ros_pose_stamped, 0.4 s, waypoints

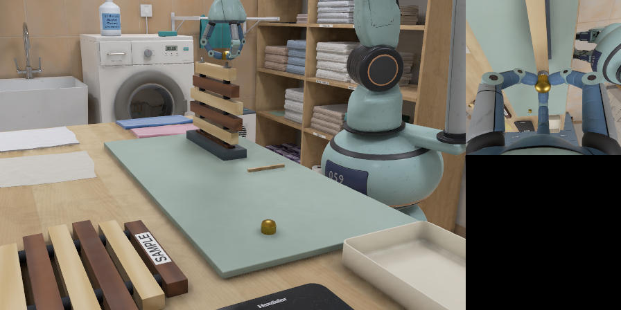R 325 -187 265, 0 0 -100, -70 71 0, 19, tips 0 -19 132, 15 8 132, -15 9 132. Base. Camera 1039 795 363, -58 -77 -28, -80 60 1
pose: {position: {x: 0.3254, y: -0.1875, z: 0.2654}, orientation: {x: 0.379, y: -0.925, z: -0.002, w: 0.000}}
gripper: {position: 0.0193}
thumb: {thumb_x: 0.0000, thumb_y: -0.0186, thumb_z: 0.1317}
index: {index_x: 0.0152, index_y: 0.0082, index_z: 0.1319}
middle: {middle_x: -0.0148, middle_y: 0.0086, middle_z: 0.1320}
base: {forward: 0.0000, left: 0.0000, turn_left: 0.000}

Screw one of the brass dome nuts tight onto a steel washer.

pose: {position: {x: 0.3266, y: -0.1859, z: 0.2634}, orientation: {x: 0.379, y: -0.925, z: -0.001, w: 0.002}}
gripper: {position: 0.0047}
thumb: {thumb_x: 0.0000, thumb_y: -0.0143, thumb_z: 0.1292}
index: {index_x: 0.0071, index_y: 0.0044, index_z: 0.1272}
middle: {middle_x: -0.0066, middle_y: 0.0044, middle_z: 0.1273}
base: {forward: 0.0001, left: -0.0005, turn_left: 0.000}
